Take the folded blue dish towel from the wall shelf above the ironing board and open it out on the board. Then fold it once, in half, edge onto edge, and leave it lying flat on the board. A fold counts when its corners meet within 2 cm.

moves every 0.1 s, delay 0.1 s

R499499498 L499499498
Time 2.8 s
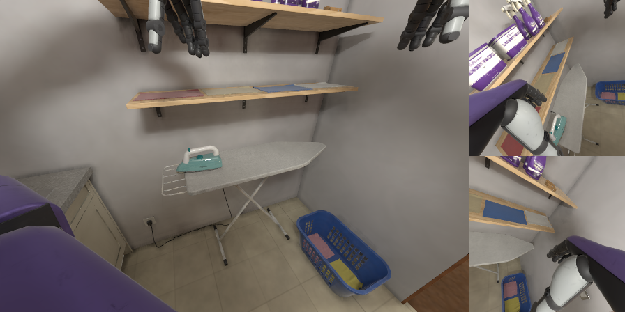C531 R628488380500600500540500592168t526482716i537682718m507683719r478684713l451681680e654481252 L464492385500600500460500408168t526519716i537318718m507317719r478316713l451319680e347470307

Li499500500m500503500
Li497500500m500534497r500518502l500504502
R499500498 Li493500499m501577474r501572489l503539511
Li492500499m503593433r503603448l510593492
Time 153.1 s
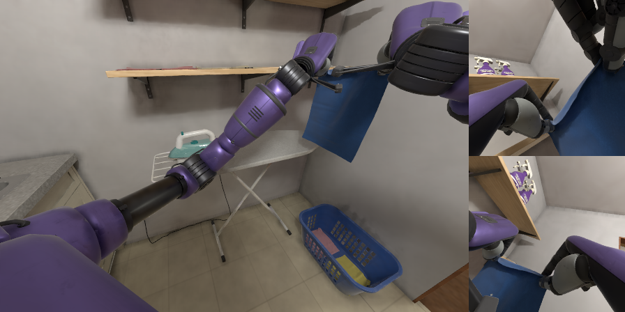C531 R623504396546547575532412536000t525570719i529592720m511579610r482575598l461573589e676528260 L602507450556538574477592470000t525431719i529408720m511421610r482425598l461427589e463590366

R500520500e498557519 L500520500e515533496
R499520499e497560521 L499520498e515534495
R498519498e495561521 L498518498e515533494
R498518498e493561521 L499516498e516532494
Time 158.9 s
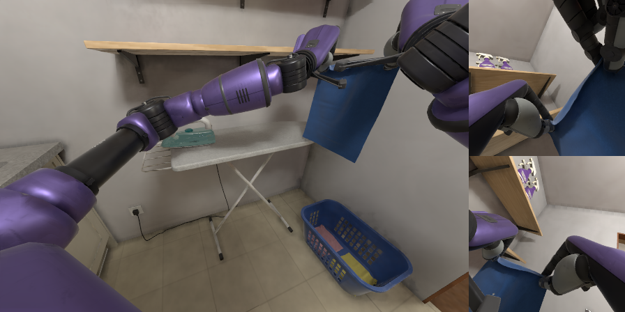C531 R620500390546546576532412535000t525570719i529592720m511579610r482575598l461573589e665561273 L599503444556537574478593470000t525431719i529408720m511421610r482425598l461427589e432542375

hold
hold
hold
hold
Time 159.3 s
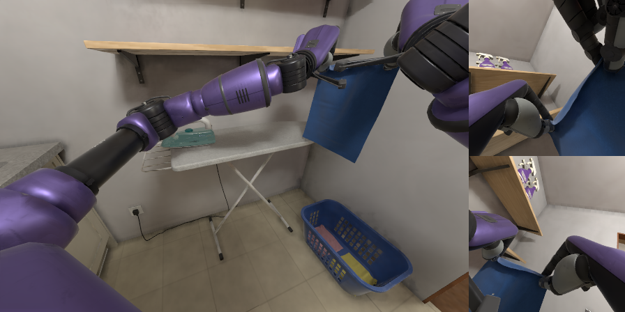C531 R620500390546546576532412535000t525570719i529592720m511579610r482575598l461573589e665561273 L599503444556537574478593470000t525431719i529408720m511421610r482425598l461427589e432542375

hold
hold
hold
hold
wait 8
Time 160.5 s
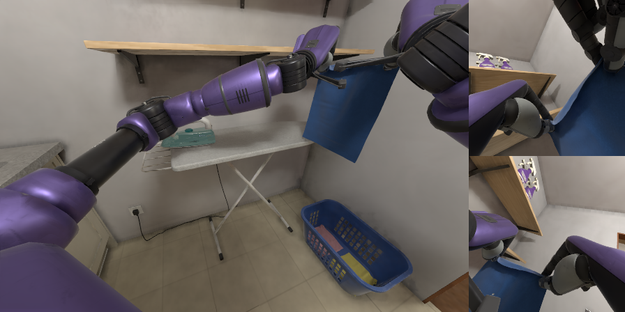C531 R620500390546546576532412535000t525570719i529592720m511579610r482575598l461573589e665561273 L599503444556537574478593470000t525431719i529408720m511421610r482425598l461427589e432542375

hold
hold
hold
hold
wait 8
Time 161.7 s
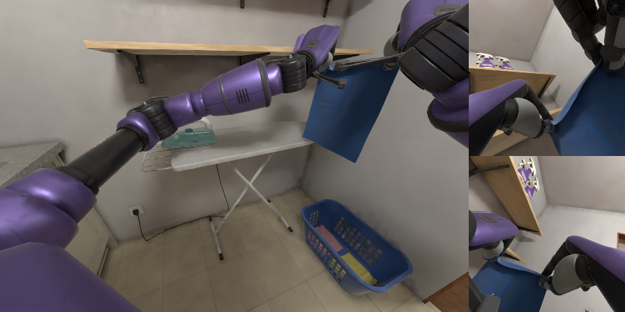C531 R620500390546546576532412535000t525570719i529592720m511579610r482575598l461573589e665561273 L599503444556537574478593470000t525431719i529408720m511421610r482425598l461427589e432542375

hold
hold
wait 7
R499499499 L499500499501499499500
L499501499503498498500
